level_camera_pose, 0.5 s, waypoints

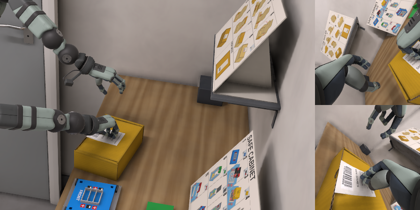R -72 946 1246, 25 92 31, 70 -39 60, 0, tips 10 37 101, 19 40 105, 3 41 105, -11 42 103. L -71 833 1346, 39 90 18, -91 36 21, 50, tips 12 -8 104, 20 -70 105, 5 -71 105, -9 -34 55. Base. Camera 1812, 6 54 84, 99 -10 0
R482737562525592531570461560000t500500500i500500500m500500500r500500500 L482708586539590518409536521050t500500500i500500500m500500500r500500500 B500500500

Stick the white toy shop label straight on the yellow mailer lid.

R486738560524592531570461560000t501499500i500501500r500501500
